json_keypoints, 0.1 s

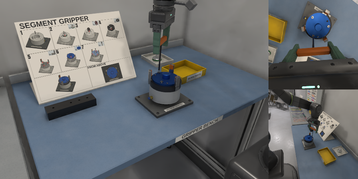R 513 106 205, 0 0 -100, -52 85 0, 79. Base. Camera -38 579 459, 72 -48 -51, -55 -84 1
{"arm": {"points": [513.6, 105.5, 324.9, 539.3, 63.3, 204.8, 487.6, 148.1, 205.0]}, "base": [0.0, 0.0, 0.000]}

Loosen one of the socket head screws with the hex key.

{"arm": {"points": [512.6, 104.9, 322.0, 536.0, 67.0, 202.0, 489.3, 143.3, 202.1]}, "base": [-0.2, -0.2, 0.000]}
